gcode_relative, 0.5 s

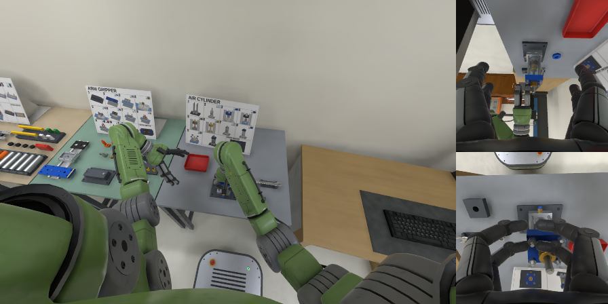R 417 58 149, 0 0 -100, 0 100 0, 10, tips 18 -13 130, 18 13 130, -18 13 130, -18 -13 130. L 449 281 201, 0 -65 -76, 100 0 0, 126, tips 18 74 147, 18 -74 147, -18 -74 147, -18 74 147. Base. Camera 105 12 844, 58 8 -81, 14 -99 0

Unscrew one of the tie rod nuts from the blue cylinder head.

T1 G91 G1 X0.0 Y0.0 Z0.0 A0.0 B0.0 C0.0 S0.0
T1 M100 (thumb) 0.0 6.3 -3.3
T1 M100 (index) 0.0 -7.9 -5.4
T1 M100 (middle) 0.0 -8.5 -6.1
T1 M100 (ring) 0.0 8.4 -6.1
